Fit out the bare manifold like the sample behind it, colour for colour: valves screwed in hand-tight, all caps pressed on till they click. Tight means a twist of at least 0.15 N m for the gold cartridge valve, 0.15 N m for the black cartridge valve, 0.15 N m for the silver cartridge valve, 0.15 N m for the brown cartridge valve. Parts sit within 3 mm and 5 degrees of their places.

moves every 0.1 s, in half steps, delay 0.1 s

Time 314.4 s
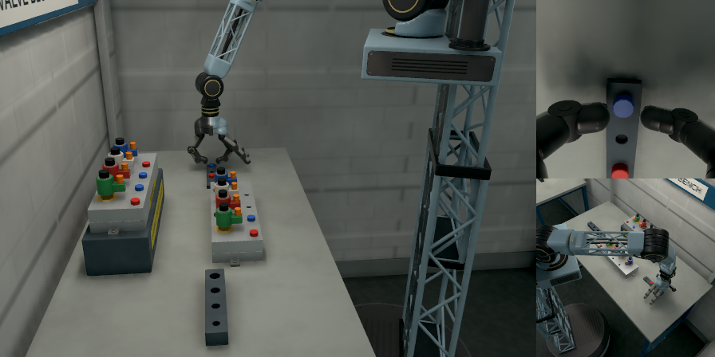C523 R454668671500600500599500511026t500474657i530625657m500524661r470624657e508497682

R502508499
Rm500495500
Rt500499500m500495500
Rt500498500
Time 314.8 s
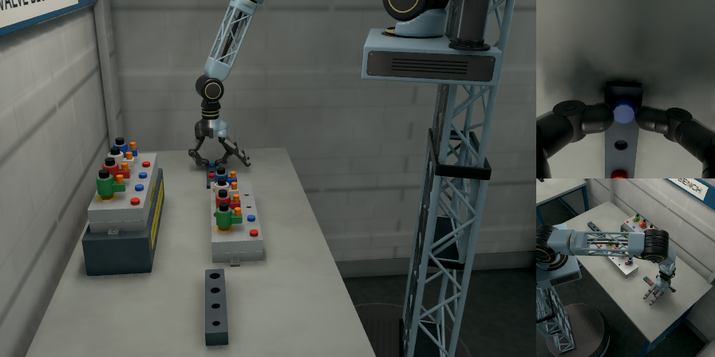C523 R454670671500600500599500511017t500478657i530625657m500518660r470624657e507499681

Rt500500499m500498499r500500501
Rt500503499i500495504m500497498r500498502
R500498500i500493506r500495505
Rt500504499i500493506m500496498r500494506
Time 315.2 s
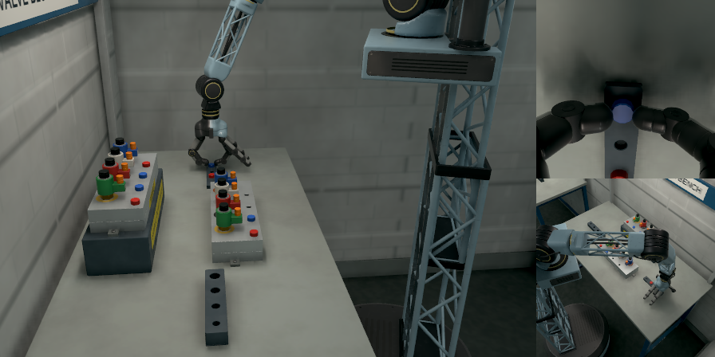C523 R454670671500600500599500511016t500477657i530622659m500516659r470624658e507498681

R500496500i500493506r500497502
Rt500504499i500494504m500496499r500498501
R499496498m500495498r500496503
Rt500505498i500497502m500493497r500492506
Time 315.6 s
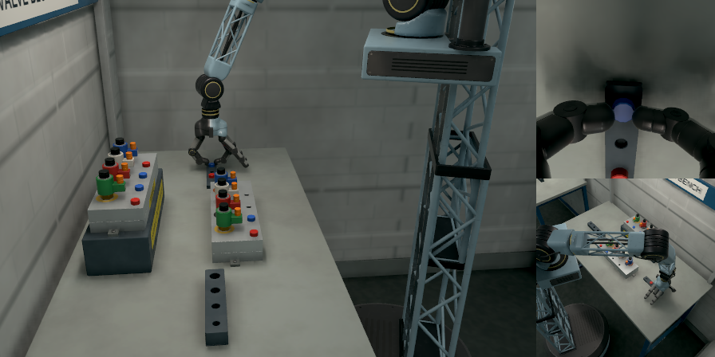C523 R454669671500600500599500511014t500478658i530614666m500516660r470618663e508498681

Rt500505498i500494504m500492497
Rt500506497i500492505m500491496r500493505
Rm500490496r500494503
R500498500t500507497i500493504m500489495r500495503
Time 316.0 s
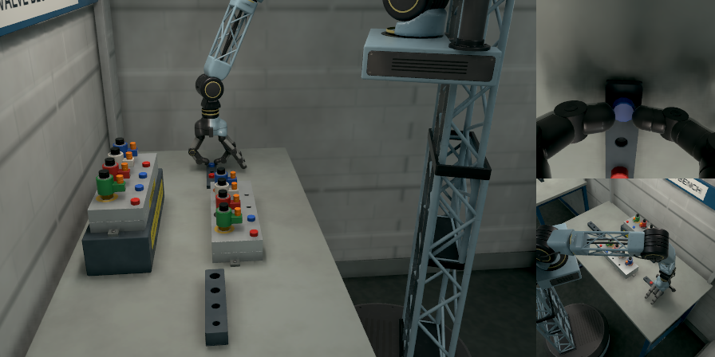C523 R454669670500600500599500511014t500478658i530607670m500516660r470610669e508498681

R500484500i500492504m500490495r500494504
R501468496t500506497i500492504m500491495r500492504
R508448477i500493503m500492496r500493503
R515434455t500505497i500496502r500496502
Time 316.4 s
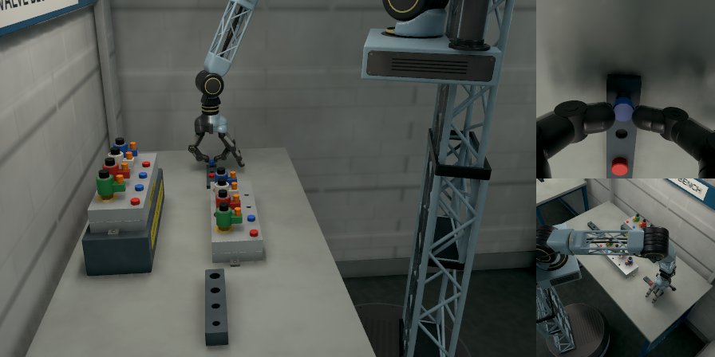C523 R455665670500600500599500511014t500478658i530599674m500516660r470601674e508495681

R526428425m500493496r500495502
R535430404t500505498i500498501
R539434390m500493497
R541436388
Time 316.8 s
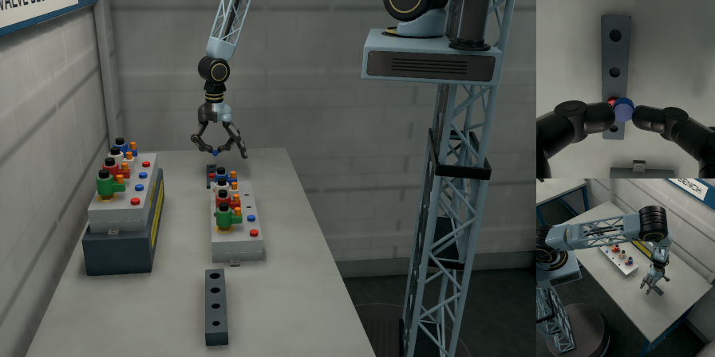C523 R460650653499600500599501511014t500478658i530595676m500516660r470595676e506478671

R540436384
R542438386
R542440384
R544440383
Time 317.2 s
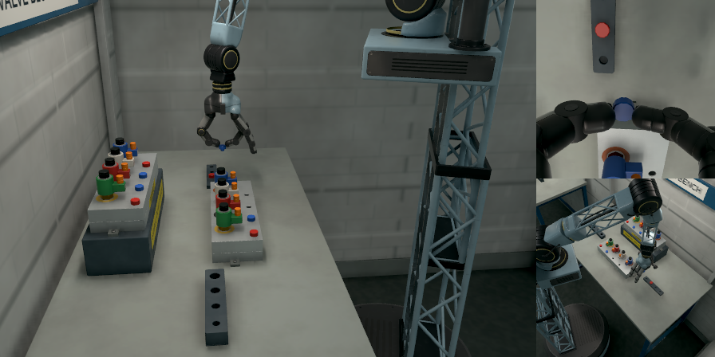C523 R469637629499600500599501511014t500479658i530595676m500516661r470595676e502460650

R541442380
R541448382
R540458384
R540468386
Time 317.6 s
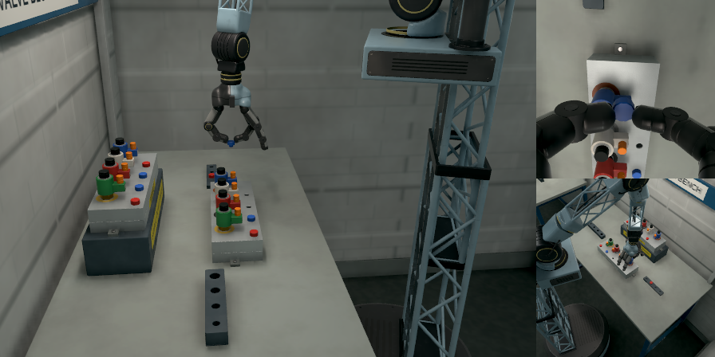C523 R478625604499600500599501511014t500479658i530595676m500516661r470595676e503446627

R538482393
R535494404
R531508420
R524520434
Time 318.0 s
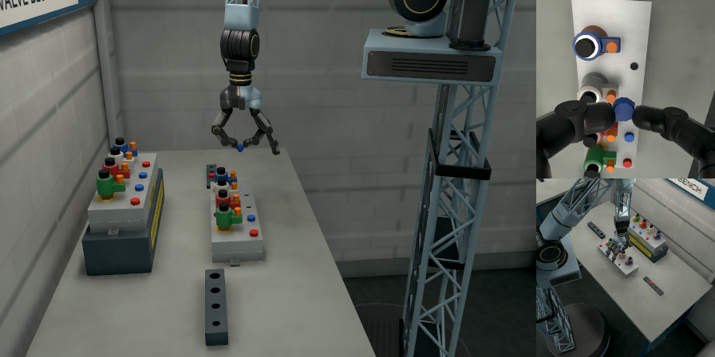C523 R485622583500600500599500511014t500479658i530595676m500516661r470595676e503440605

R519532447
R514540457
R511544464
R509548471
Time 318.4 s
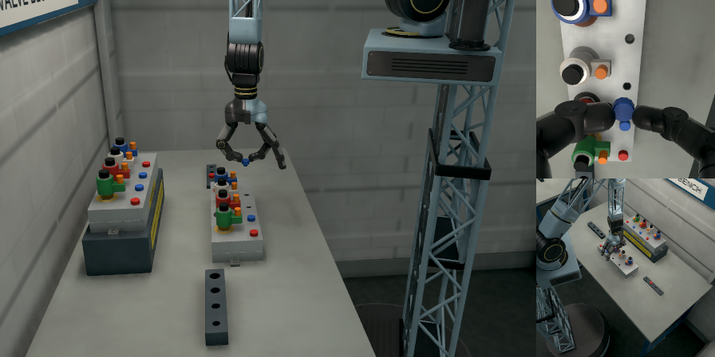C523 R489629572500600500599500511014t500479658i530595676m500516661r470595676e501444584

R509552479
R506556484e493556403
R505558486
R502566491
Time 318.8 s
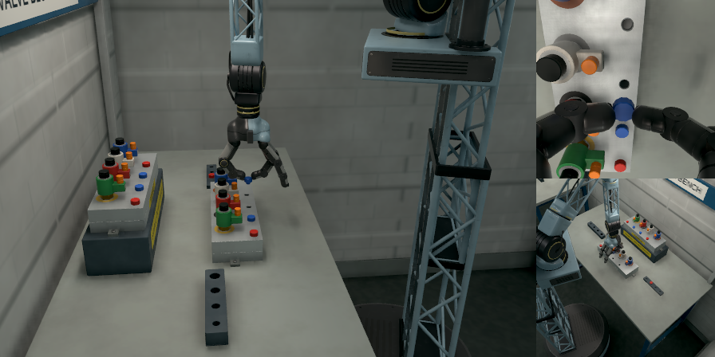C523 R490640568500600500599500511014t500479658i530595676m500516661r470595676e499454563

R503566495
R501554496
R501534498
R502514501
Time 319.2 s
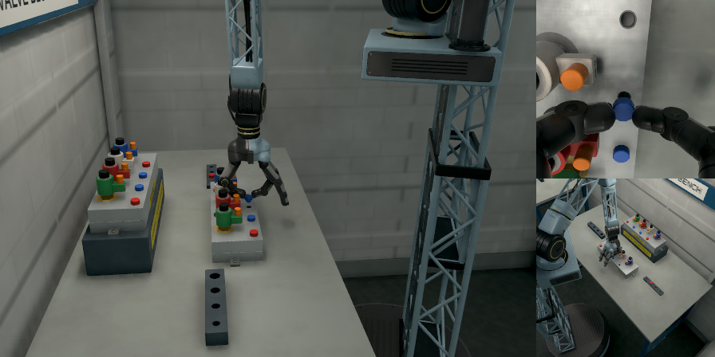C523 R491653566500600500599500511014t500479658i530595676m500516661r470595676e496468550

hold
R500500500
hold
Rt500506496i500502499m500491495r500502499
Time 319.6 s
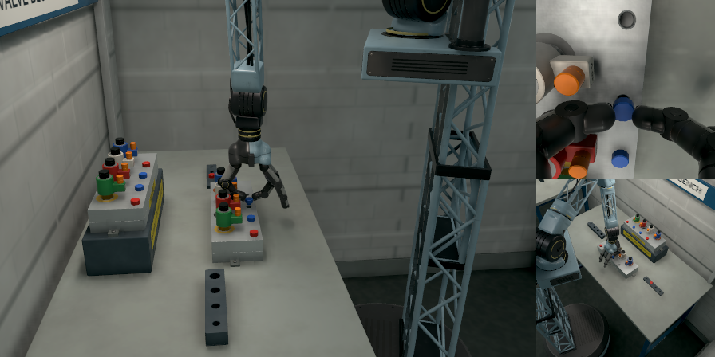C523 R491654566500600500599500511014t500479658i530595676m500516661r470595676e496471547

R498504499t500510495i500504498m500486492r500504498
R498508499t500512494i500502499m500483490r500502499
R499512498
R500510500t500512493i500498501m500482490r500498501
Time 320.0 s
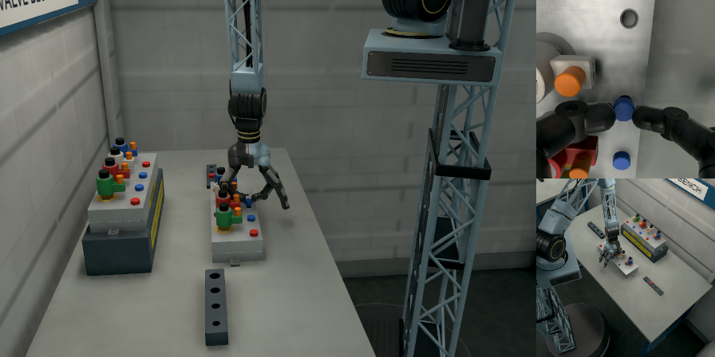C523 R491655566500600500599500511014t500479659i530597675m500516661r470597675e496472547

R500510500
R501510502
R500512500
R500510500
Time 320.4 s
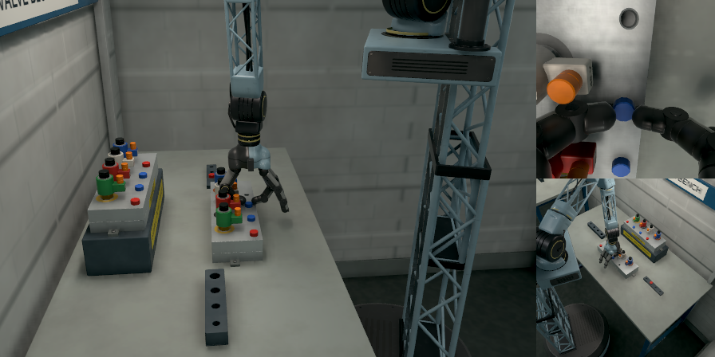C523 R491657566500600500599500511014t500479658i530596676m500516660r470596675e496474545

R500500500
hold
hold
hold
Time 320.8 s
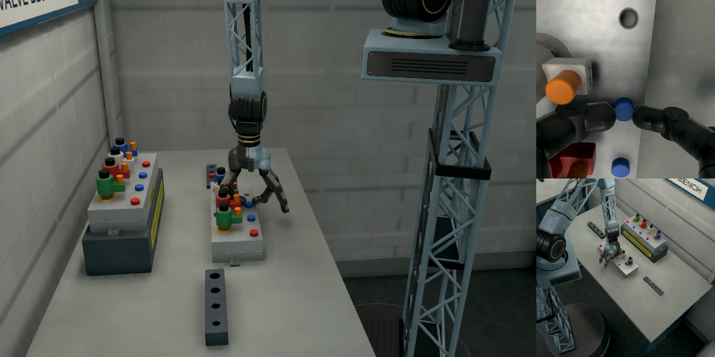C523 R491657566500600500599500511014t500479659i530596676m500516661r470596676e496474545

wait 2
Rt500507496m500488494
Rt500501499m500498499
Rt500499500m500501500
hold
Rt500498500m500501500
R502496499t500499500
R502484499t500496500m500503500
R500466500t500494500i500510495m500507500r500510495
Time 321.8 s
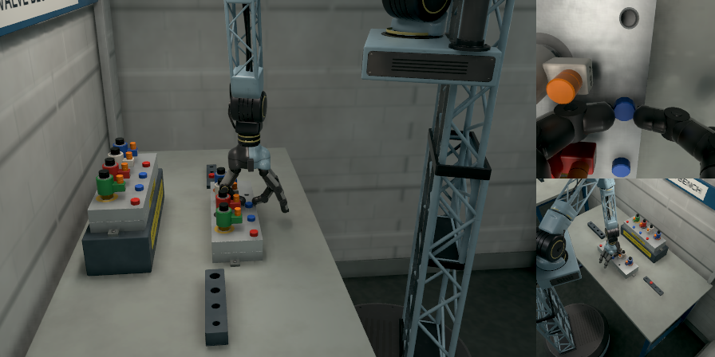C523 R491657566500600500599500511016t500478658i530596676m500517661r470596676e496474545

R499440502t500496500i500519489r500519489
R499420504i500520488r500520488
R500418508i500518488r500518488
R496426509i500511492r500511492
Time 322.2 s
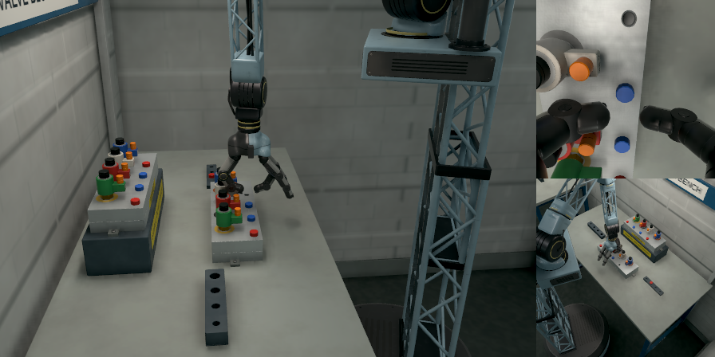C523 R491646566500600500599500511026t500474658i530611667m500523661r470611667e499462553

R494432510t500501500i500508494r500508494
R492436517i500504496r500504496
R492442525e506448627
R489446530e510458624
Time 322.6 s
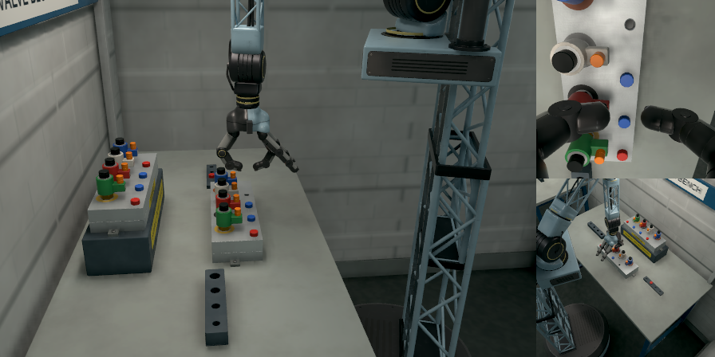C523 R490631568499600500599501511027t500474658i530623658m500524661r470623658e502446573

R487452537e513466621
R481458546i500501499r500501499e515474618
R478466558
R473484569
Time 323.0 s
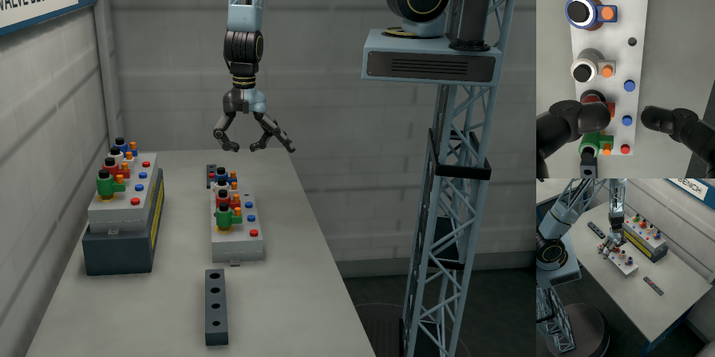C523 R487620576499600500599500511026t500474658i530624657m500524661r470624657e505438596

R469504578
R463526586
R460542593
R458558600
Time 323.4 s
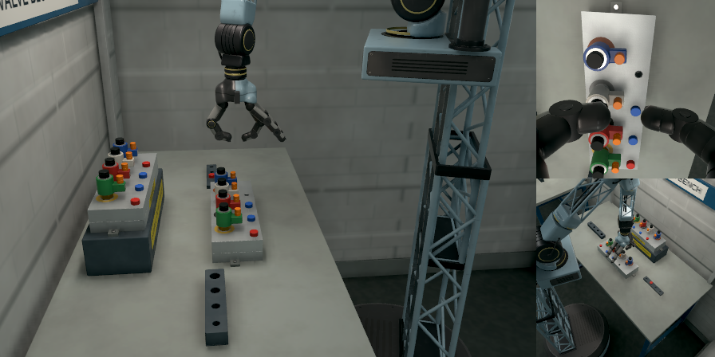C523 R480620592500600500599500511026t500474658i530624657m500524661r470624657e505440616

R459568604
R459574604
R458576600
R456580600
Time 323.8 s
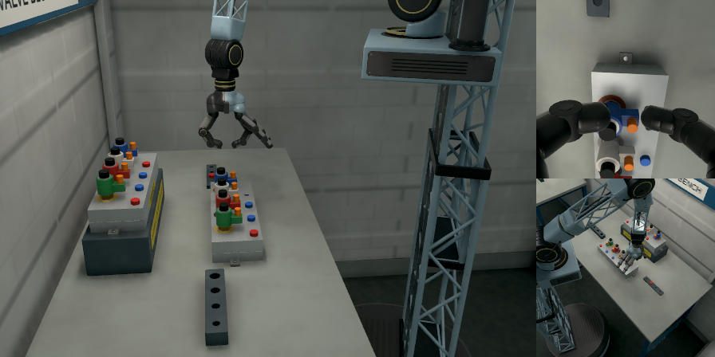C523 R472634613501600500599499511026t500474658i530624657m500524661r470624657e499454635

R454580601
R456580600
R458576592
R465568573
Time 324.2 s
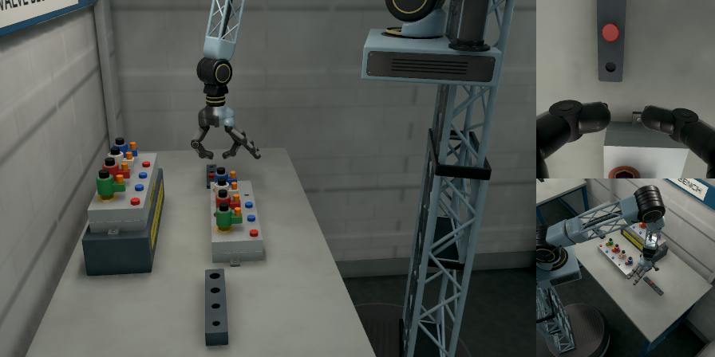C523 R462651634501600499599499511026t500474658i530624657m500524661r470624657e498473655

R474556552
R485544529
R492532510
R498518501
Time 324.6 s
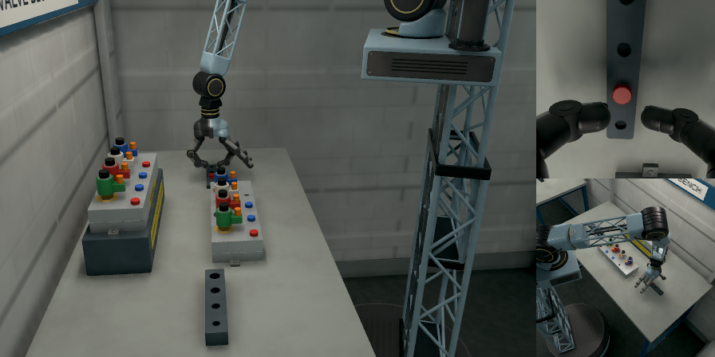C523 R457663647501600499599499511026t500474658i530624657m500524661r470624657e498487665

hold
hold
hold
R499504498
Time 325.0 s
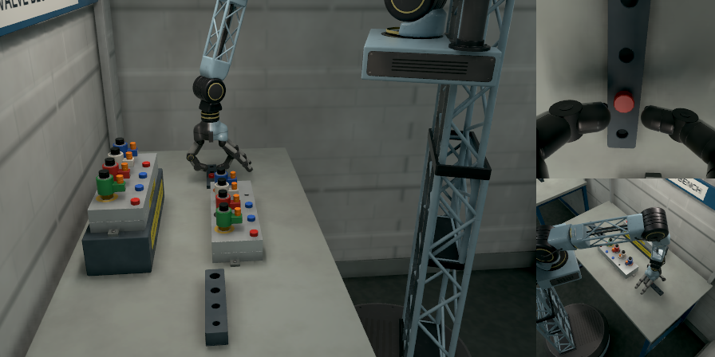C523 R457665647500600500599500511026t500474658i530624657m500524661r470624657e497489664

R500510500
R502514499
R502516499
R502516499
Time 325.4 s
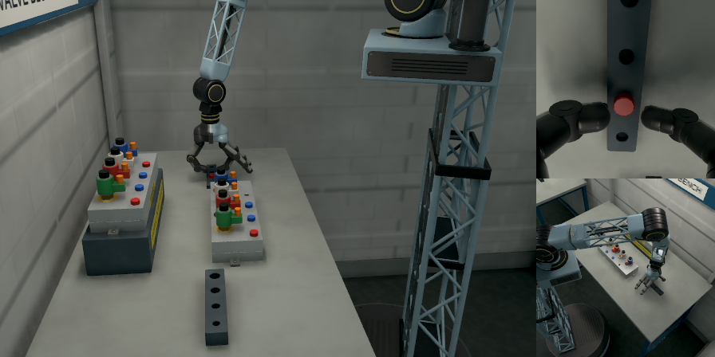C523 R457667647500600500599500511026t500474658i530624657m500524661r470624657e496490663

R500514500t500502500m500497500
R500508500t500505500m500494500
R500504500
R500502500t500504500m500494500
